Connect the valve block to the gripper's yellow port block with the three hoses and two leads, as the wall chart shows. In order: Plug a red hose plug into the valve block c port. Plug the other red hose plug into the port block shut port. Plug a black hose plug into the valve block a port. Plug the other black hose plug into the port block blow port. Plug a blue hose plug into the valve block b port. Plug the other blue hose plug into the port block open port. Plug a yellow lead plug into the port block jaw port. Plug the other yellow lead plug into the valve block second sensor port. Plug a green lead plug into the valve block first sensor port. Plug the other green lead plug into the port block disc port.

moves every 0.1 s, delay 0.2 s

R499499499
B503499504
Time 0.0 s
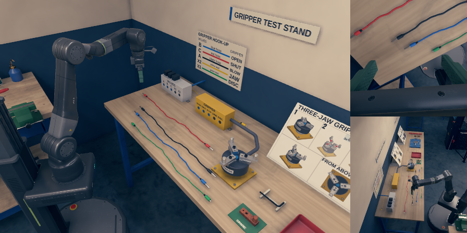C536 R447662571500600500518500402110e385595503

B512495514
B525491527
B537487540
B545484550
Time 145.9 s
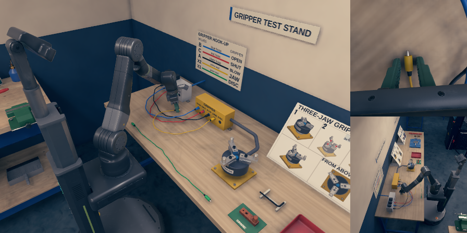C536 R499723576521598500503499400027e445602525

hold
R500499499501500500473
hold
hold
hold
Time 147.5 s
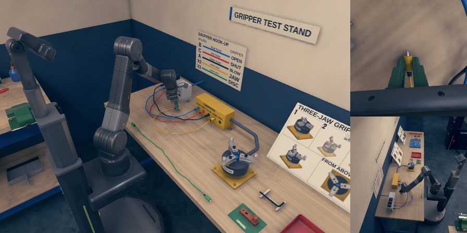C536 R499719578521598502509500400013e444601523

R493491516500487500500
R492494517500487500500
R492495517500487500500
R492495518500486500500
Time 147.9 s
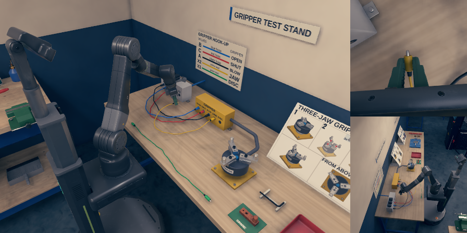C536 R496715586520598506530500405013e442600524

R494496519501486500500
R496498518501487500500
R498499517500487501500
R502500516500489500500
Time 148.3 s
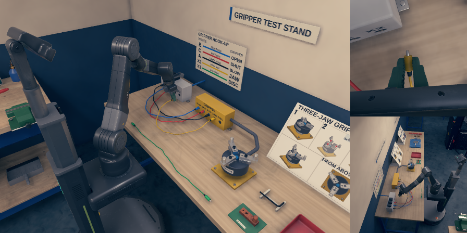C536 R493714594518598510547500412013e441602526

R505501515501492500500
R505501511501495500500
R505500506500497500500
hold
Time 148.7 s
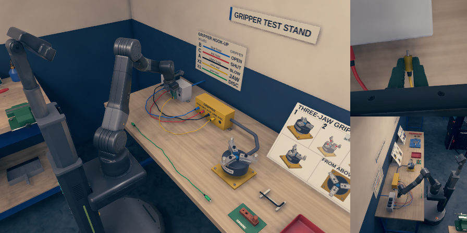C536 R495714601517598512559500419013e443605530

hold
R500499499
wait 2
R501498501
R503497503
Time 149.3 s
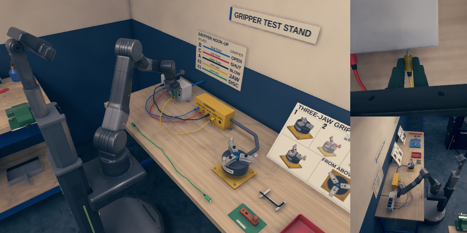C536 R496714602516598512559500420013e443605531

R504498503
R503499502
R503499502
R504498502
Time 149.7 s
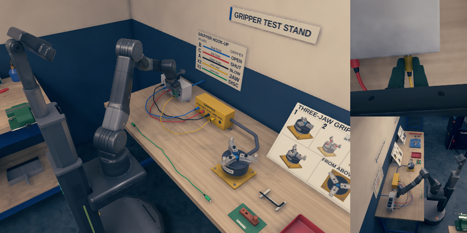C536 R497714603516598512559500420013e444606532

R505499502
R505498504
R506498505501499499500
R507499506
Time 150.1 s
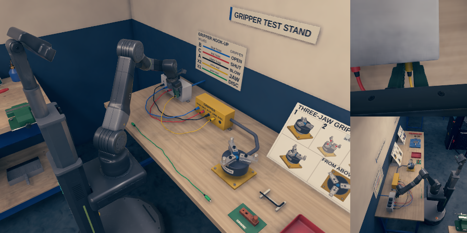C536 R499714604516598511559500419013e445608533

hold
hold
R502499502
R501499501
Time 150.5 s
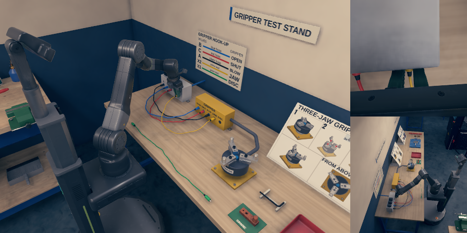C536 R500714605516598511560500420013e446608534

R500499500
R499499499
hold
R499499499
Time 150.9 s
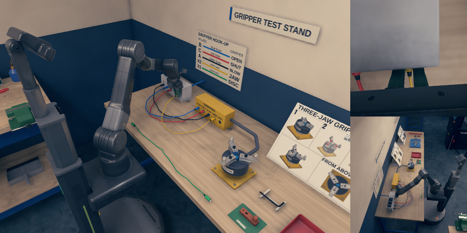C536 R500714605517598512560500420013e445608533

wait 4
R498499499
hold
hold
R498499499500500501514
hold
hold
hold
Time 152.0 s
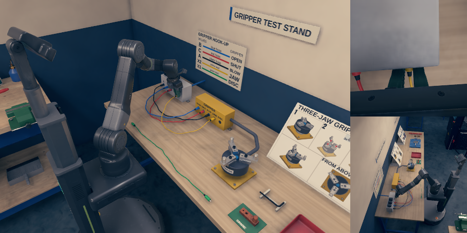C536 R500714605517598512559500420013e445608533

hold
R500499499
R500496498
R498489496
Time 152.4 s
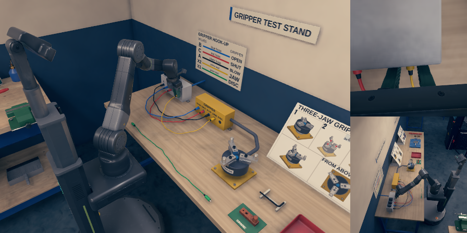C536 R499714605516598512560500420027e445608533

R496484495
R495483495
R496487496
R498494497
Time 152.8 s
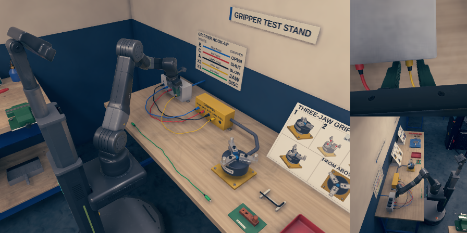C536 R498709604516598512560500420027e443605530

hold
hold
hold
hold
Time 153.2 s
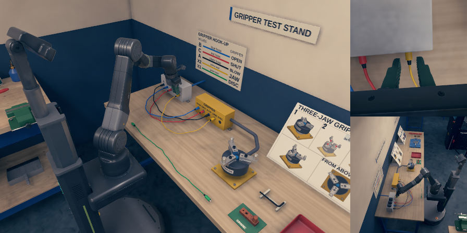C536 R497707603516598512560500420027e443604529

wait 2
R495495491500497500505
R489491483500493500500
R481485475500489500500
R475483470500486500500
R474485468500485500500
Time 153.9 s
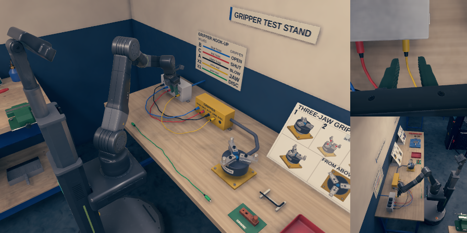C536 R491703595515598514570500428032e440599522

R476489470500485500500
R478495473500485500500
R479499474500485500505
R481500476500485500500
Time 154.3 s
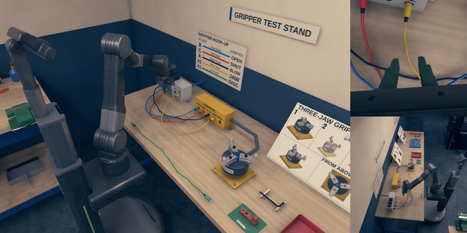C536 R482699584512598517583500444032e433592508

R483501478500485500500
R483501478499485501497
R483500478499485501500
R484500479500485500500
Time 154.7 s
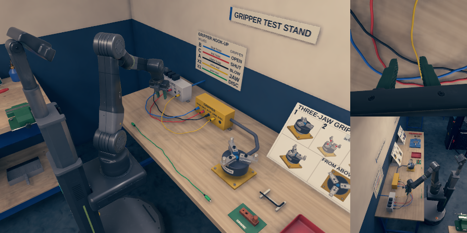C536 R474699574507598519594500465037e429589499

R484500480500485500500
R483500480500485500500
R483502480500485500500
R484503481500485500500
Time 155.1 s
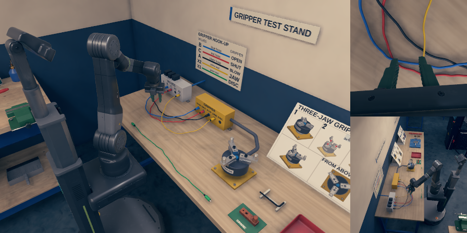C536 R466700565503598521599500488034e426586490

R485503482500485501500
R484504481499485501500
R483505480499485500500
R483505481500485500500
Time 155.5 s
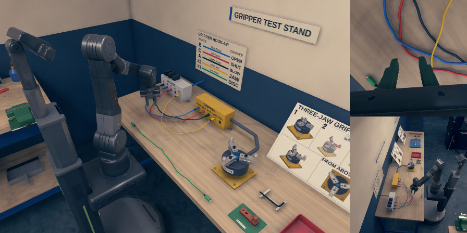C536 R459701557497598521599500511034e423585483

R483504481500485500500
R481505481500485500500
R478507482500485501500
R475511482500485501500
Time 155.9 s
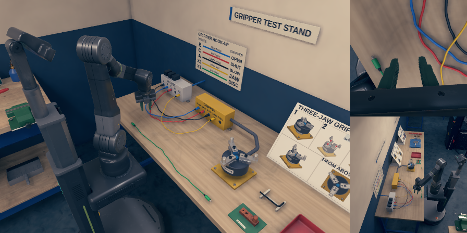C536 R451704548493598520594500534034e421585476

R473515484500486500500
R474519487500488500500
R478519491500491500500
R484516495500494500500
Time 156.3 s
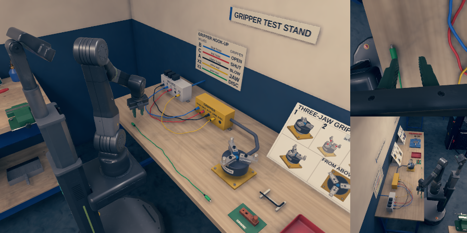C536 R439710541489598518585500553034e420585474

R489511497500496501500
R495505498500498501500
R499501499500499500500
hold
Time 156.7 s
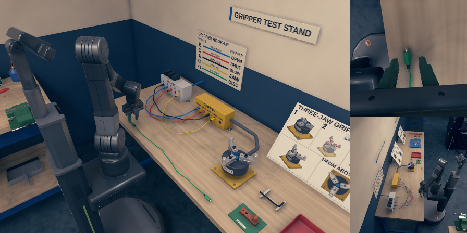C536 R434716540487598517581500559034e420585477

hold
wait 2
R501501502
hold
hold
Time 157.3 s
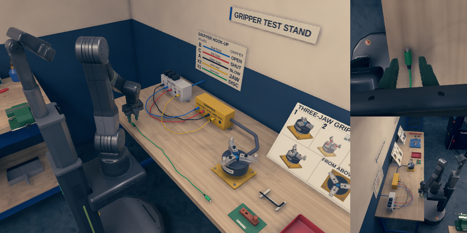C536 R434716540488598517580500559034e420585478

hold
R500502499500500500503
R499505499500500500495
R499509499
R499512499500499500490
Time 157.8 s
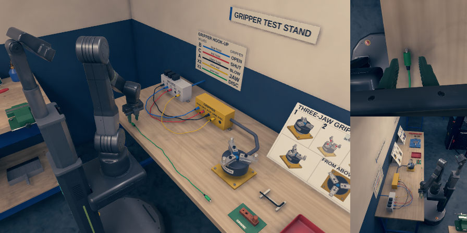C536 R434717540488598517580500559036e420585479

R500512499
R500510499
R500507499
R500504500
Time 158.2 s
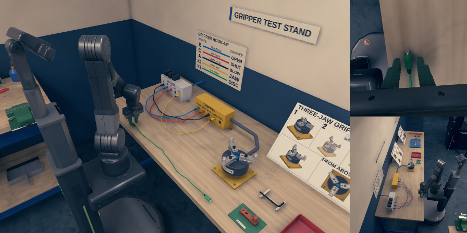C536 R434722540487598516580500560027e421586486

R500502500
hold
hold
R500499500500500500473
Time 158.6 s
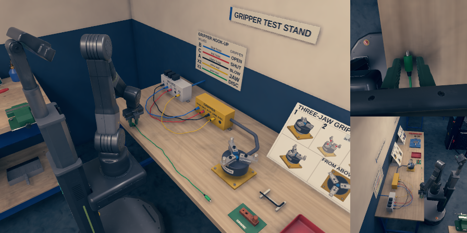C536 R434723540487598516580500560027e421586488

hold
hold
hold
hold
hold
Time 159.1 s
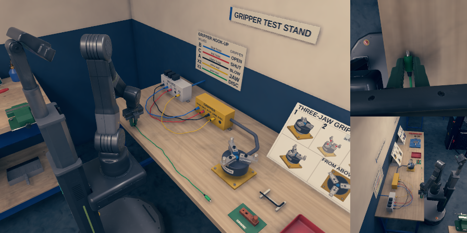C536 R434723540487598516580500560013e421586487

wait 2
R500493501500502500500
R500484504500503500500
R502475507500506500500
R504471511500509500500
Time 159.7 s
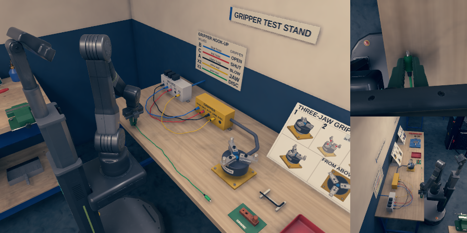C536 R434720541488598517581500558013e420585483

R507475518500513500500
R510482523500515500500
R512487525500515500500
R513489525500515500500
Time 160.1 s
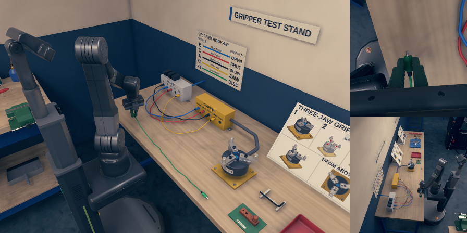C536 R437709548491598518591500542013e420585477

R514491526500515500500
R515492527501516500500
R516494527501516500500
R516494526500515500500
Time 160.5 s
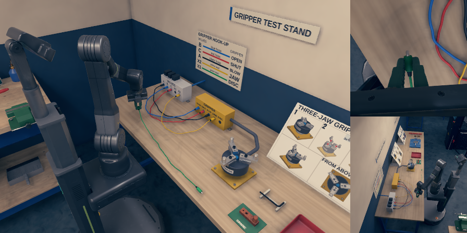C536 R443705560496598520598500519013e421585484

R517495526500515500500
R517495526501516500500
R518497526501516499500
R519498525500515499500
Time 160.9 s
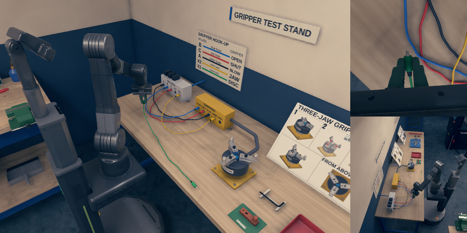C536 R450703572500598521600501495013e423587493

R520500524500515500500
R520500523500515500500
R520500523500515500500
R519501522501516500500
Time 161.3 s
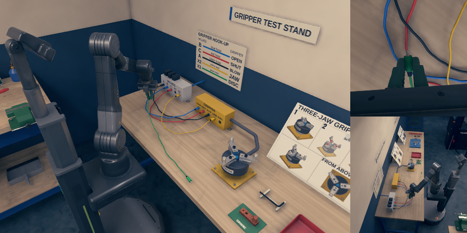C536 R459703583505598519596500472013e426590504

R518503521501516500500
R518503520500515499500
R519504518500515499500
R520504517500515500500
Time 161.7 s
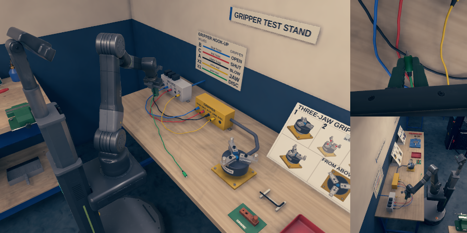C536 R467704594510598517586500449013e429594514

R522506518501515500500
R523508520501515500500
R524510521500514500500
R525511520500512499500
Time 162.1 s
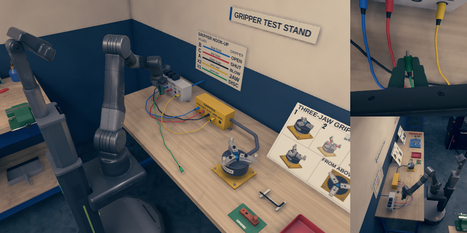C536 R477707602514598515572500431013e433599524

R522512516500509499500
R518512512501506500500
R513510507501503500500
R508506503
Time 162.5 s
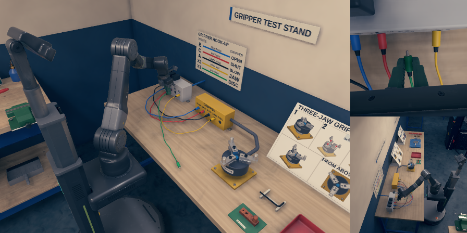C536 R487713610516598512561500421013e439607534

R503502501500501500500
hold
hold
hold
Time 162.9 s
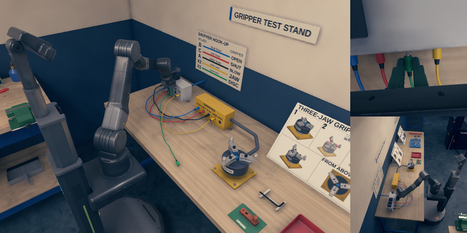C536 R489715612516598512560500420013e440609536

hold
R499499498
R499498497
hold
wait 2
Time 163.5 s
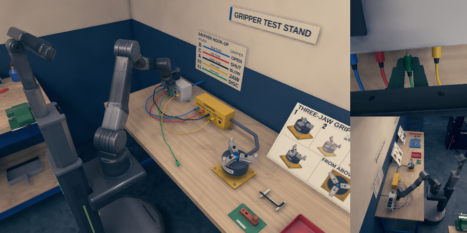C536 R489714611516598512560500420013e440608536

R501498500
R502496501
R503497501
R504498501501500499500
R504498502
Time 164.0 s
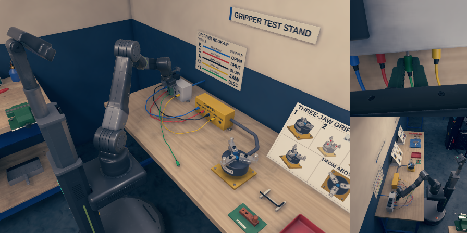C536 R490714612516598512560500420013e440608536

R504498502
R504498502
R504499502
R505498503
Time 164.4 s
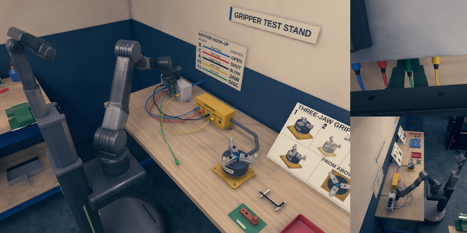C536 R491713613517598512560500420013e441609537

R505498504
R506498504
R507498505
hold
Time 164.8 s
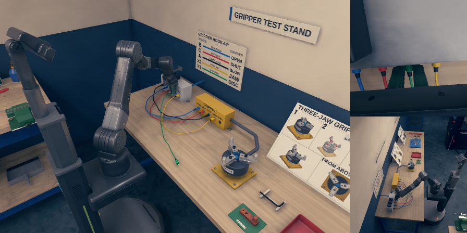C536 R493714614516598512560500420013e442611538

R504498503501500499500
hold
hold
R502498502
